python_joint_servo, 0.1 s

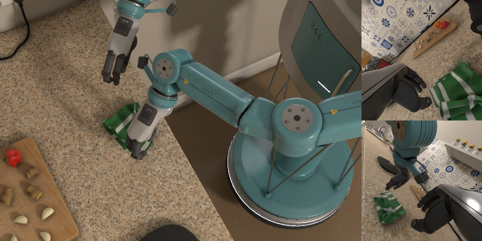R joints 38 31 -14 105 56 -68 -13, 569 -186 1008, 29 24 -93, 71 60 37, 31, tips 15 24 125, 21 70 126, 4 70 125. L joints 87 -9 -93 57 45 -92 94, 581 -27 942, -2 9 -100, -89 -46 -2, 24, tips 15 -28 124, 21 -66 125, 4 -66 125. Torso joints 318. Camera 788 434 2094, -24 -37 -90, -88 47 4
right.servo_j([0.668, 0.534, -0.250, 1.840, 0.985, -1.191, -0.234])
right.gripper.move(0.031)
right.move_thumb(0.015, 0.024, 0.125)
right.move_index(0.021, 0.070, 0.126)
right.move_middle(0.004, 0.070, 0.125)
left.servo_j([1.526, -0.165, -1.621, 0.992, 0.788, -1.609, 1.644])
left.gripper.move(0.024)
left.move_thumb(0.015, -0.028, 0.124)
left.move_index(0.021, -0.066, 0.125)
left.move_middle(0.004, -0.066, 0.125)
torso.move(0.318)

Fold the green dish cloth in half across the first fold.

right.move_thumb(0.015, 0.023, 0.125)
left.servo_j([1.526, -0.164, -1.622, 0.994, 0.787, -1.607, 1.643])
